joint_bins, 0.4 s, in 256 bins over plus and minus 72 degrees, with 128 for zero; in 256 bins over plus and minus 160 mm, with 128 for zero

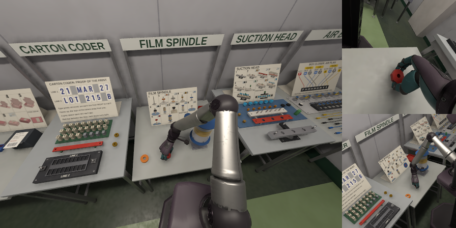R joints -8 63 31 98 3 46 -128, 332 266 21, 0 0 -100, -90 44 0, 38, tips 15 20 124, 24 73 125, 7 73 125, -10 43 56, -22 42 51. Torso joints 663. Base. Head 13 48. Camera 20 172 826, 65 15 -74, 22 -98 0

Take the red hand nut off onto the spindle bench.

128 128 128 128 128 128 128 62 127 122 131 128 130 128 128 132 130 128 128 128 128 128 128 128 128 128 128 128 128
